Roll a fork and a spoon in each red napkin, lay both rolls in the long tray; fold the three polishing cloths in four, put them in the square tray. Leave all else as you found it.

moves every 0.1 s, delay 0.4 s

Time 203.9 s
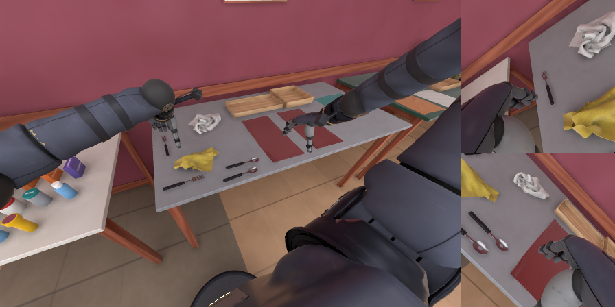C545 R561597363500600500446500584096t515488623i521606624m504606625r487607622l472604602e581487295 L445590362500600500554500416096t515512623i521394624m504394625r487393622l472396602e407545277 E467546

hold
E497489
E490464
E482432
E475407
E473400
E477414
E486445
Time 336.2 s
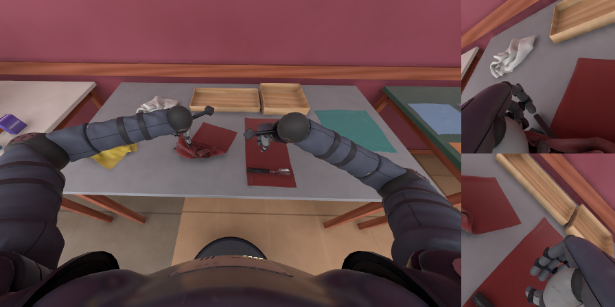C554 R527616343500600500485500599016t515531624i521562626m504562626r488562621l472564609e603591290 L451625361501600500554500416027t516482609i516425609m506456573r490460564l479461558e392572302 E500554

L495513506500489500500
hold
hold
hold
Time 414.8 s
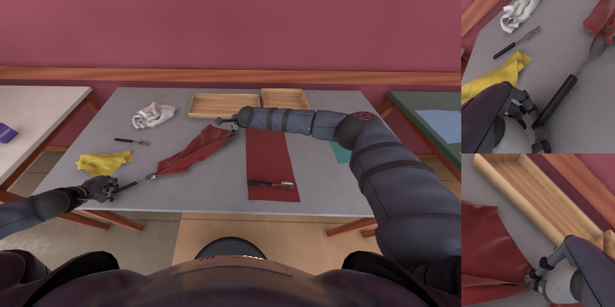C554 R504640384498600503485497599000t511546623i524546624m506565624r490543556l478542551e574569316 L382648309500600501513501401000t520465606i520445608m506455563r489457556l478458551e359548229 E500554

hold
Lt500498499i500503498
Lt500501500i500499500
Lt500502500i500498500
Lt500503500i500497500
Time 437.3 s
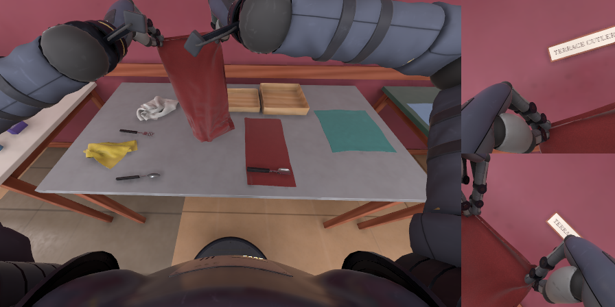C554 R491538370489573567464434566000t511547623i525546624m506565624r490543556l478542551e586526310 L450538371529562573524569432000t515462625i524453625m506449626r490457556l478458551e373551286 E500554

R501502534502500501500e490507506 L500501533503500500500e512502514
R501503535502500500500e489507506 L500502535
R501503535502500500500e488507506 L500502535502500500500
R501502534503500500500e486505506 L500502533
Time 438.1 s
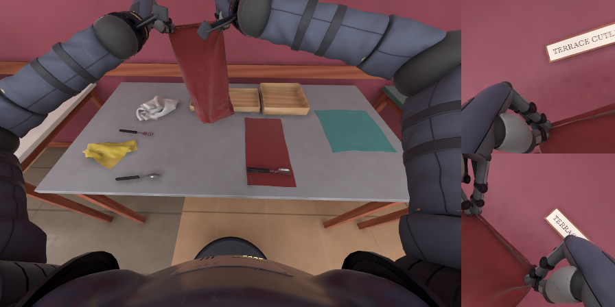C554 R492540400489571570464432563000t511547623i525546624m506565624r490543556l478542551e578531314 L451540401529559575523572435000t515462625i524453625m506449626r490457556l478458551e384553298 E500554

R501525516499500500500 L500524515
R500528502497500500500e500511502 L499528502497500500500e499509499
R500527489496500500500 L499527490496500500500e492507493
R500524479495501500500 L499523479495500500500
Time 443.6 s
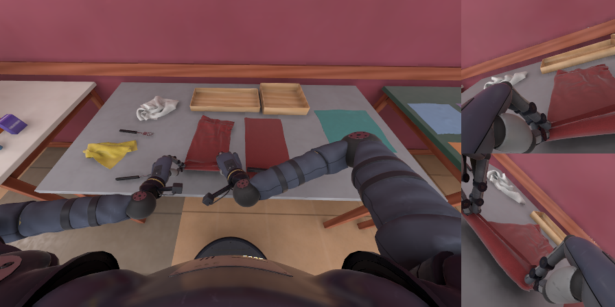C554 R489634329488591541465458584000t511547623i525546624m506565624r490543556l478542551e580581311 L448634329528582550524544413000t515462625i524453625m506449626r490457556l478458551e367579263 E500554

R500503494
L500501499
hold
hold
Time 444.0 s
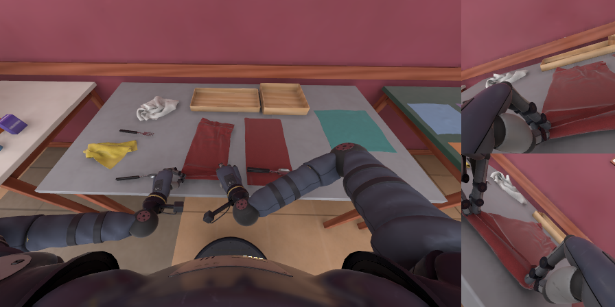C554 R489641322488588545465454581000t511547623i525546624m506565624r490543556l478542551e577589308 L448641322528580553524548416000t515462625i524453625m506449626r490457556l478458551e368584260 E500554

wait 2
R500500499496500500500 L500499498496500500500
R500499498491500500500t505500499i499501500r499499502l500499501 L500498497491500500500t500492497i499500500m500501498r500501502l500501501
R501498497487500500500t505489501i500510501m500501500r500499503l500499503 L499498497487500501500t500503499i501490501m500492499r500501504l500501503
R501498495484500500500t505482502i501517502m500501501r500498508l501497506e507489503 L499498496484500501500t500510499i501484501m500486499r500504507l501503506
R500499494484500501500t505481502i500518500r500499505l501498507e507489504 L500499494483500500500t500512500i501483500m500486500r500502507l501502507
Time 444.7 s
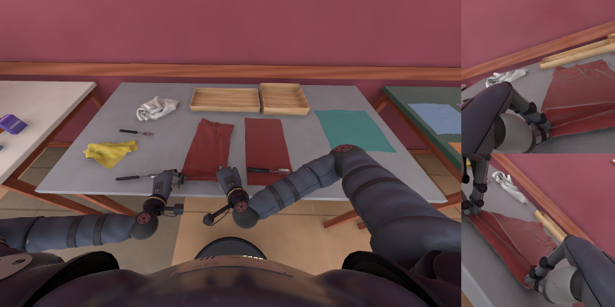C554 R489641321488588545465454581000t511547623i525546624m506565624r490543556l478542551e577590308 L448641322528580553524548416000t515462625i524453625m506449626r490457556l478458551e368585259 E500554

R499500494484500501500t502487501i499514499 L500500493484500500500i499489499m500492500r500501505
R500501493483500500500t500496500i499505499r500500502 L500500492484500501500t500503500r500499503
R500500493483500500500 L500499493483500500500i499499500r500500502
R500495496484500501500i500499501r500500502 L500495496483500500500r500500501e499487510
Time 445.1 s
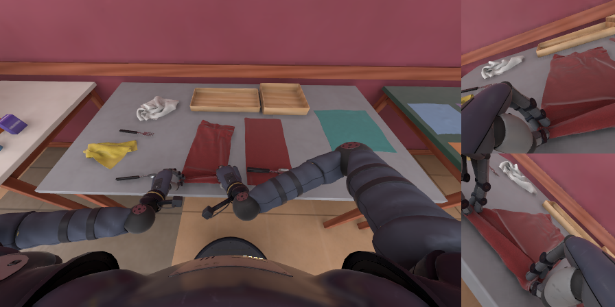C554 R489641319489595528465470589007t514538624i525555626m506565624r490542560l478540554e579587308 L448641320527589538524532408006t515464624i524444626m506442625r490459560l478460554e366580260 E500554

R500489499485500501500 L500489499485501501500e500486512
R500485503488500500500t500501500r500499501 L501485502489501501500
R500484506493500500500r500499501e503483505 L501485505492500500500
R500485509e503485504 L500485509
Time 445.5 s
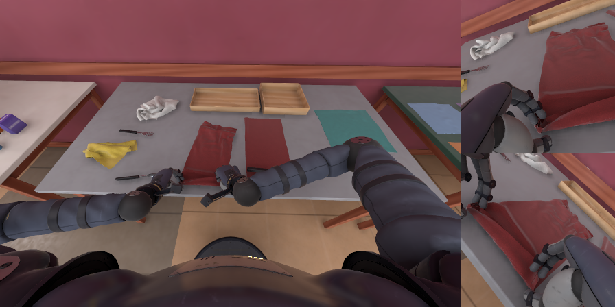C554 R489641315488599503465493594024t515527624i524566625m506566625r490541564l479539559e582583309 L448641315527595514524508403023t515472624i523434625m506434625r490460566l479461559e365576262 E500554

R501486511e502488503 L500486511
R501486511 L500487511
R500486511 L500487511501500500500
R500487511 L501486511
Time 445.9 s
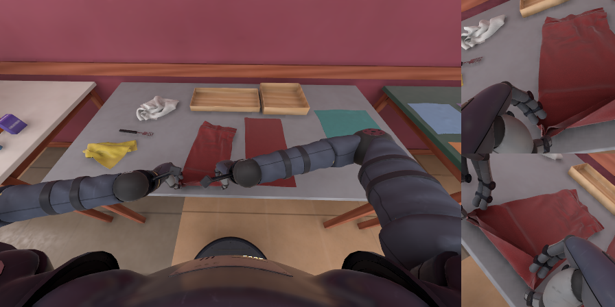C554 R489636315487598486466509593023t515528624i524566626m506566625r490540565l479539559e584577311 L448635316527596497523490403023t515472624i523434625m506434625r490460566l479461559e365571266 E500554

R500486511 L501486511
R501486511501500500500 L500486512
R501487511 L500487511
R500490508 L500490508
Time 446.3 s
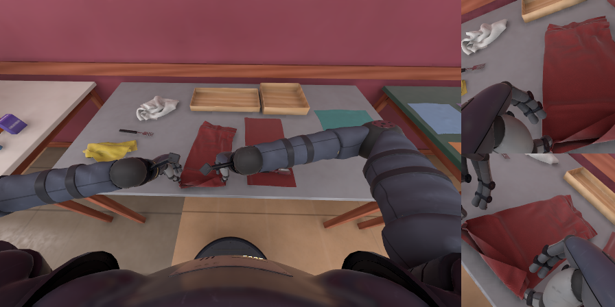C554 R489629320487598485465509593023t515528624i524566626m506566625r490540566l479539559e585572312 L448629320527596497523490403023t515472624i523434625m506434625r490460566l479461559e366569268 E500554

R500494505 L500493505501500500500
R500497503
hold
L500500500
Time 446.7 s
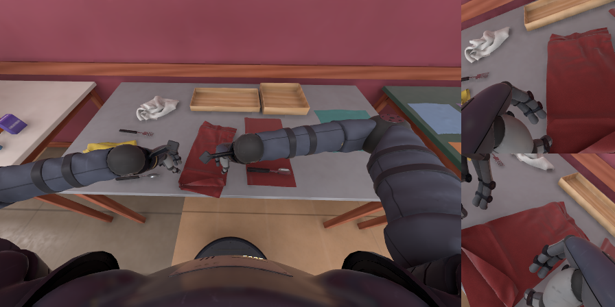C554 R489623325487598486465509593023t515528624i524566626m506566625r490540566l479539559e586568312 L448623325527596497523490403023t515472624i523434625m506434625r490460566l479461559e366567271 E500554

hold
hold
Lt499504501i500494502m500504498
Lt499516503i498481503m499516486
Lt500529501i497470501m499520470
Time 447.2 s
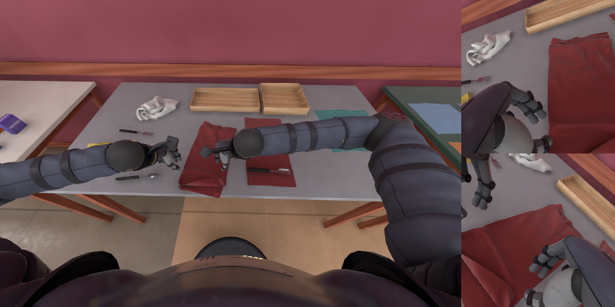C554 R489622326487598486466509593023t515528624i524566626m506566625r490540566l479539559e586567313 L448621327527596498523491403023t515472624i523434625m506434625r490460566l479461559e366567271 E500554

Lt500533498i493470497m500516460
Lt501524496i494480495m501507470
Lm501500483
Lm500500492
Li499497499m500500496
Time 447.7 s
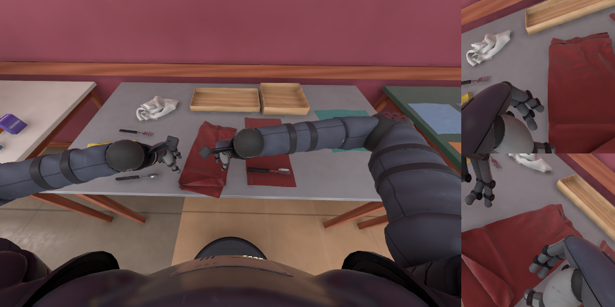C554 R489622326487598486466509593023t515528624i524566626m506566625r490540566l479539559e586567313 L448621327527596498523491403041t514488627i522414628m505450608r490460566l479461559e366567271 E500554

hold
hold
L492499507500502501500t500492502i500503501
L483499515501503502500t500484501i500512501
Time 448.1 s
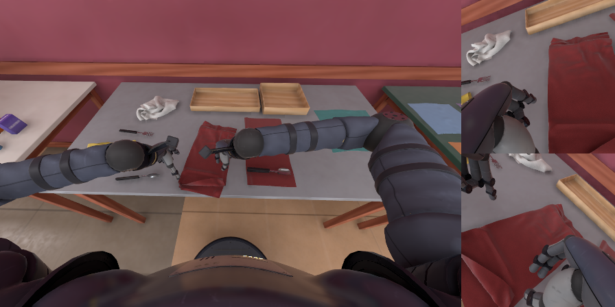C554 R489622326487598486466509593023t515528624i524566626m506566625r490540566l479539559e586567313 L448621327527596498523491403070t515512623i516398625m506456576r490460566l479461559e366567271 E500554

L475499521501505503500t500484498
L470498525501506504500t500489494i500512496
L468497528502507505500t500490488i500512488
L468497528502507505500t501490485i501513483
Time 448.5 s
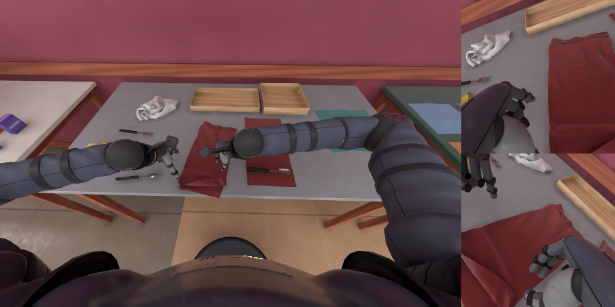C554 R489622326487598486466509593023t515528624i524566626m506566625r490540566l479539559e586567313 L447621328526597497522491403069t515510623i515396624m506456575r490460566l479461559e366566271 E500554

L468497527502506504500t501488488i501510487
L468497527502506504500t501488494i501510494
L468498527502507504500t500491498i501510499e499493500
L468498527502507504500t500497500i501505500
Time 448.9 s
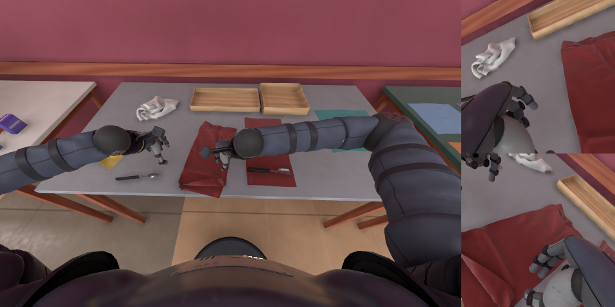C554 R489622326487598486466508593023t515528624i524566626m506566625r490540566l479539559e586567313 L434621339520598497514494401040t516491618i515415620m506456575r490460566l479461559e364563266 E500554

L468499527502506504500i501503500
L469501527502505504500t500501500i500501500
L469504527501504504500t501498500
L468506527501504503500t500499499i500503499m500500499
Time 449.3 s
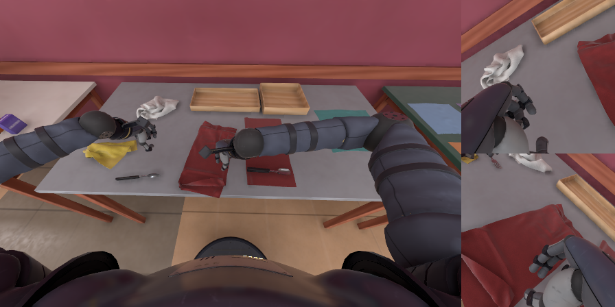C554 R489622326487598486466508593023t515528624i524566626m506566625r490540566l479539559e586567313 L419620351514599498503497400019t517477607i517429608m506456575r490460566l479461559e363560265 E500554

L468507527501504502500t500498500i500501500
L469507527501503503500t500499499i500502499
L469507527501503503500t500499500i500499500m500500501
L469507527501504503500
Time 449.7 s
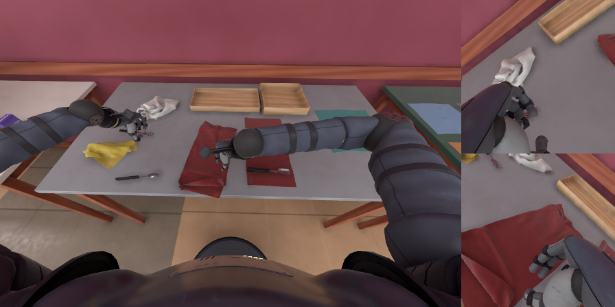C554 R489622326487598486466508593023t515528624i524566626m506566625r490540566l479539559e586567313 L405620364508600499495499400017t517476607i517432608m506456575r490460566l479461559e364561269 E500554

L468507527501504503500
L469510525500503503500
L475520520500502502500
L483529515
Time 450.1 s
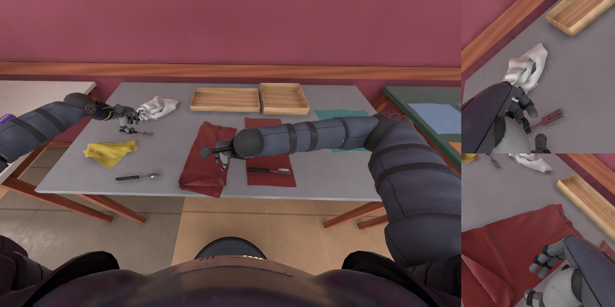C554 R489622326487598486466508593023t515528624i524566626m506566625r490540566l479539559e586567313 L391624376504600499490499401014t517474606i517433607m506457574r490460566l479461559e368563276 E500554

L490527509501501501500
L496520503
L499509501
L500502500
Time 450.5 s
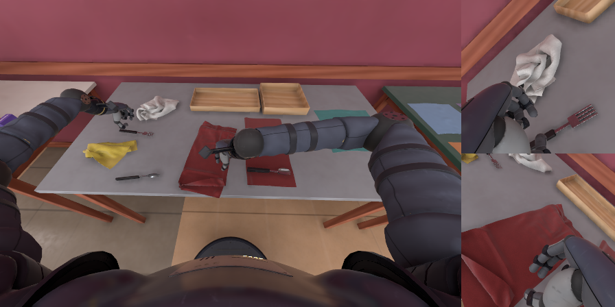C554 R489622326487598486466508593023t515528624i524566626m506566625r490540566l479539559e586567313 L378629387501600499485499401014t517474606i517432607m506457575r490460566l479461559e375568286 E500554

hold
hold
L499504500
L499509501
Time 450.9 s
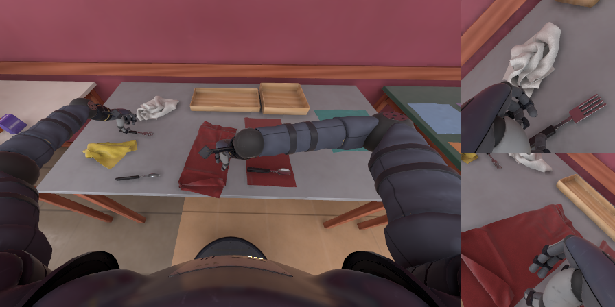C554 R489622326487598486465509593023t515528624i524566626m506566625r490540566l479539559e586567313 L375638389501600499484499401014t517474606i517432607m506457575r490460566l479461559e379572290 E500554

L499513502
L499514502
L499515502
L500515501
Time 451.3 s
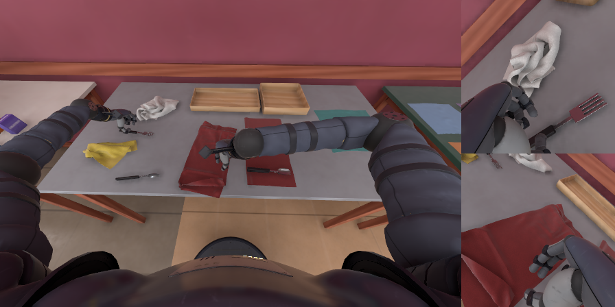C554 R489622326487598486465508593023t515528624i524566626m506566625r490540566l479539559e586567313 L375639390500600500484500401014t517474606i517432607m506457575r490460566l479461559e380573290 E500554

L500512500
L500508500
hold
hold
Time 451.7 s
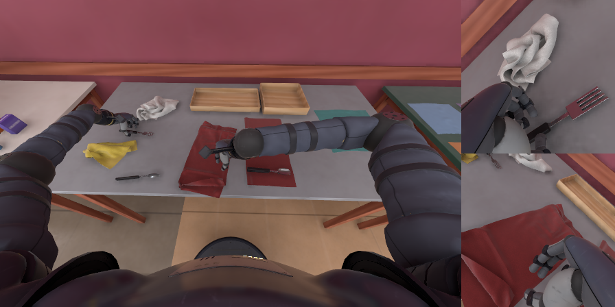C554 R489622326487598486466509593023t515528624i524566626m506566625r490540566l479539559e586567313 L374646391501600499484500401014t517474606i517432607m506457575r490460566l479461559e383576292 E500554

hold
Lt500495500i500504501
hold
Li500504501
Li500504500
Lt500499500i500504500
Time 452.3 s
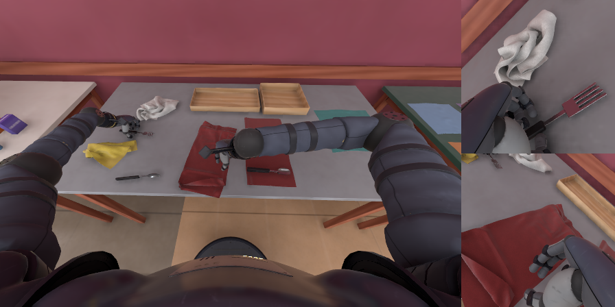C554 R489622326487598486466508593023t515528624i524566626m506566625r490540566l479539559e586567313 L374648391501600500484500401014t517474606i517433607m506457575r490460566l479461559e385578294 E500554

Lt500498500i500504500
Lt500497500i500504501
Lt500497500i500504501
Lt501501500i500500501
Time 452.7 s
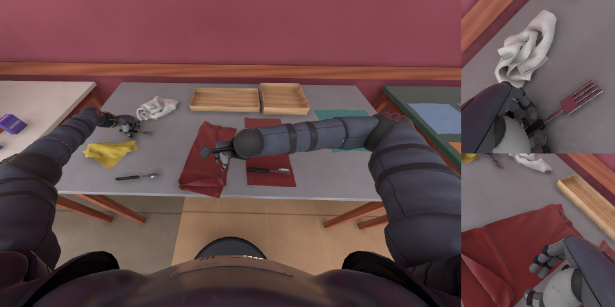C554 R489622326487598486466508593023t515528624i524566626m506566625r490540566l479539559e586567313 L374648391501600500484500401007t517469606i518437607m506457575r490460566l479461559e385578293 E500554

Lt501499499i501502499m500500498r500500499l500500499
Lt501497498i501502498m500500497r500500497l501500497
Lt500496498i500503498m500500497
Li500503499m500500497r500500497l501499497
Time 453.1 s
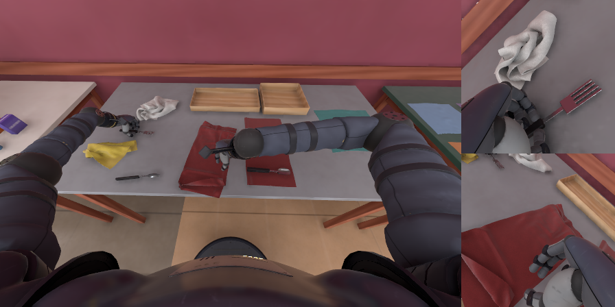C554 R489622326487598486466508593023t515528624i524566626m506566625r490540566l479539559e586567313 L374648391501600500484500401003t517467607i518441608m506457575r490460566l479461559e385578294 E500554

Lt500497499m500500497r500500497
Lm500500497r500500497l500500498
L499500499m500500497r500500497l500500498
L499498499e498494500
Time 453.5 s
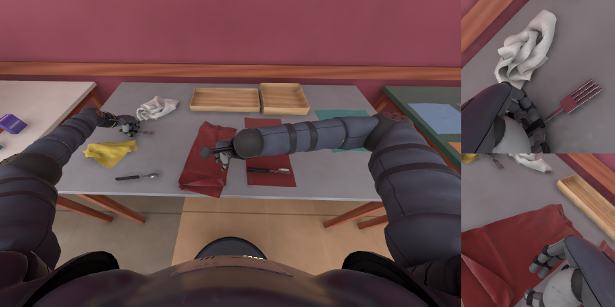C554 R489622326487598486466508593023t515528624i524566626m506566625r490540566l479539559e586567313 L374648391501600500484500401003t518467606i518441607m506457571r490460563l479461557e385578293 E500554

L499495500m500500497r500499498l500499499e497493500
L500492500
L501491500
L501489500i501504499m500499499r499499499l500499499
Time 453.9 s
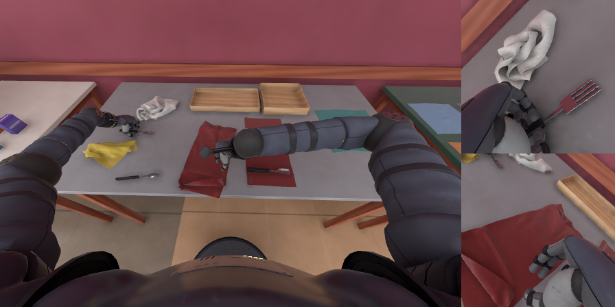C554 R489622326487598486465508593023t515528624i524566626m506566625r490540566l479539559e586567313 L374648391501600500484500401003t518466606i518441607m506456568r490460560l479460554e385578293 E500554

L500490500
L500491500
L500492500
L500493500
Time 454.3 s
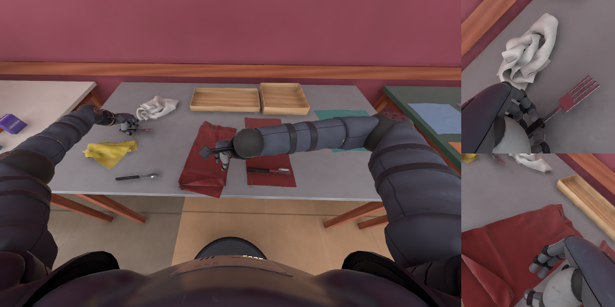C554 R489622326487598486466509593023t515528624i524566626m506566625r490540566l479539559e586567313 L374645391500600500484500401003t518466606i518441607m506456565r490459558l479460553e383575293 E500554

hold
hold
hold
R503499500 L507496497
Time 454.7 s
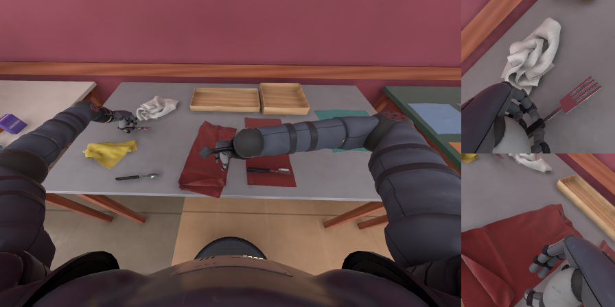C554 R489622326487598486465509593023t515528624i524566626m506566625r490540566l479539559e586567313 L374641391500600500484500401003t518466606i519441608m506456564r490458558l478459552e382573292 E500554

R506498500501501500500 L516492493
R508497501e507494498 L523489490
R510497501501501500500 L528488488
R511498501501502500500 L530489487
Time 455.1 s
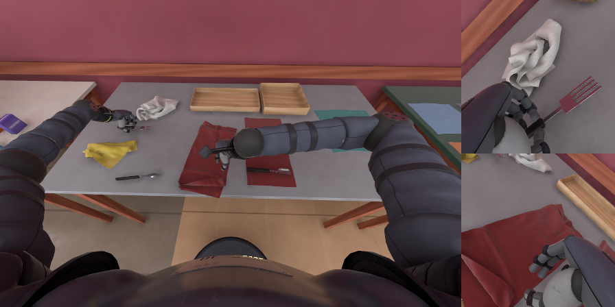C554 R489622326487598486465509593023t515528624i524566626m506566625r490540566l479539559e586567313 L375640390500600500484500401003t518466606i519441608m506456564r490458558l478459552e381573292 E500554

R511498501501502500500 L530492486
R511498501502502500500 L529495485
R510497501502502500500 L529498484499501500500
R510497501501502499500 L530500483
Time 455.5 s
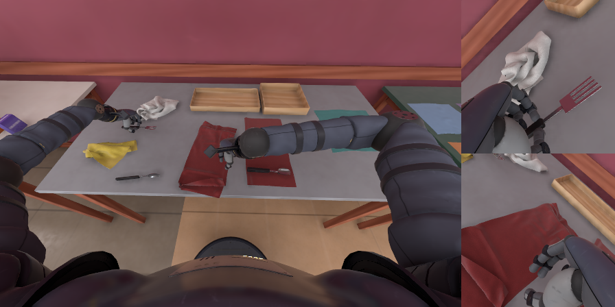C554 R493621327486598488467507594023t515528624i524566626m506566625r490540566l479539559e589565312 L385636386500600500484500401003t518466606i519441608m506456564r490458558l478459552e376570286 E500554

R510497502501502499500 L530501483500501500500
R510498501501502500500 L529500483500502500500e496497494
R511497501501502500500 L529499483e497496496
R511497501501501500500 L530499484
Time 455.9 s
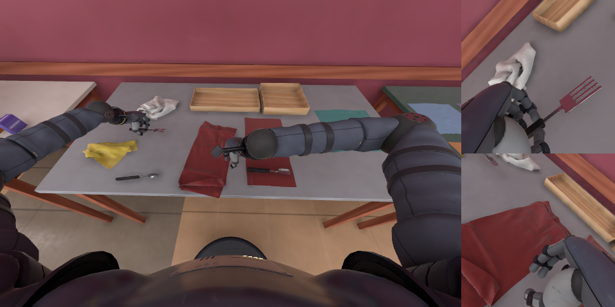C554 R498620328486599491470505595023t515528624i524566626m506566625r490540566l479539559e593565309 L399634379500600500483500401003t518466606i519441608m506456564r490458558l478459552e372567281 E500554

R511497502502501500500 L530500484500501500500
R510498502502502500500 L530500484
R510498501501502500500 L529500483499502499500
R510497501501502500500 L529500483
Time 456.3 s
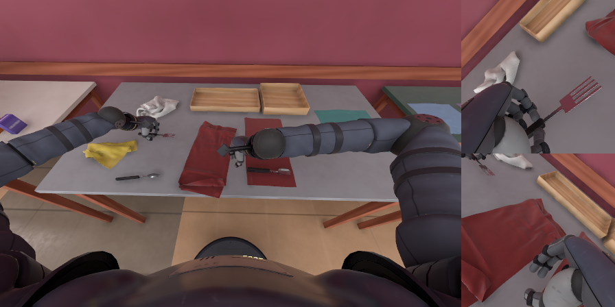C554 R503618328486599493473503596023t515528624i524566626m506566625r490540566l479539559e597564307 L412634371500600500482500402003t518466606i519441608m506456564r490458558l478459552e370566279 E500554

R510497501501502500500 L529500483500501500500
R511498501501502500500 L530500483500501500500
R511498502500502499500 L530499484
R511498502500503499500e507494495 L530499484500501500500t500497499i500504497r500499499e505503508
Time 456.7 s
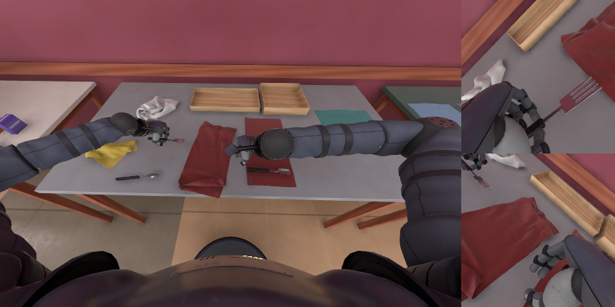C554 R507617329486599495475501597023t515528624i524566626m506566625r490540566l479539559e601563305 L425634364500600499480500402003t518466606i519441608m506456564r490458558l478459552e370568279 E500554

R510498501500503500500 L529500483500502500500e507503509
R510498501500502500500 L529500483e508504510
R511498501500502500500 L530500483499501500500e509508510
R511498501500503500500 L530500484e511510511
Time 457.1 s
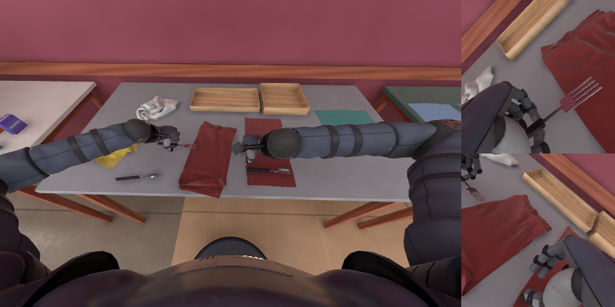C554 R512616330487599497479501598023t515528624i524566626m506566625r490540566l479539559e604563302 L438634357500600500479500402003t518466606i519441608m506456564r490458558l478459552e372570280 E500554

R510498501500503500500 L529502483500501500500e511509511
R510498502500502500500 L528506483
R511498502500502500500 L527509484
R511498501500502500500 L525515485
